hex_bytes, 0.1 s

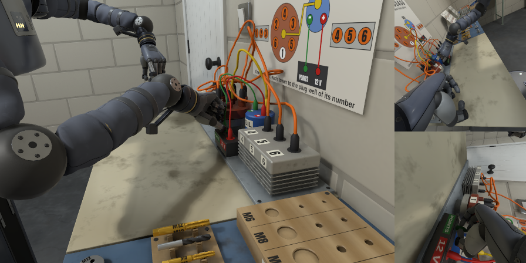R 62 263 670, 77 64 -1, 1 0 100, 0, tips 16 37 106, 18 59 107, 6 45 63, -10 43 56, -22 41 51. L -186 179 945, -15 98 -10, -53 0 85, 11, tips 17 -29 106, 18 -65 107, 7 -44 74, -10 -40 66, -22 -39 59. Base. Camera 321, -2 37 93, 100 6 0

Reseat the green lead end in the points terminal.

80A8047FE800800800FFF800800800800800800800800800800800800800800800800800800800800800E2B800800800800800800800800800800800800800800800800800800
